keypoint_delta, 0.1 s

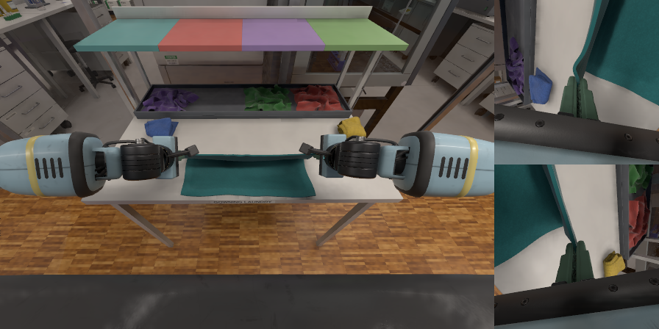R 226 423 379, 0 71 71, 0 -71 71, 2. L -216 429 380, 1 71 71, 0 71 -71, 3. Base. Head 0 52. Camera 1335, 0 78 62, 100 0 0

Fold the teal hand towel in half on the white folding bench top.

R500504485500494507500499500 L500502488498493507498499500 B500500500 E500500
